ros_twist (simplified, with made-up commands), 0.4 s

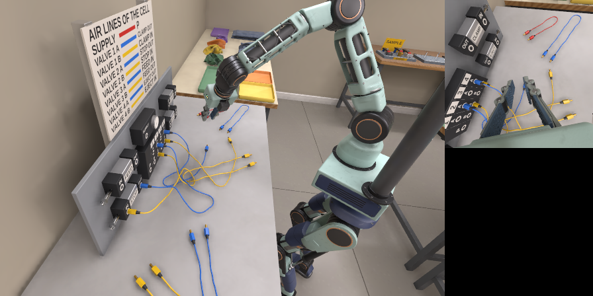R 541 229 195, 49 -22 -84, -41 -91 0, 25. Base. Camera 3 850 692, 46 -63 -62, -76 -64 8

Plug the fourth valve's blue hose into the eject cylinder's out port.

twist: {linear: {x: 0.019, y: -0.014, z: -0.201}, angular: {x: 0.02, y: 0.00, z: -0.99}}
gripper: {position: 0.025}
cmd_vel: {linear: {x: 0.000, y: 0.000}, angular: {z: 0.000}}
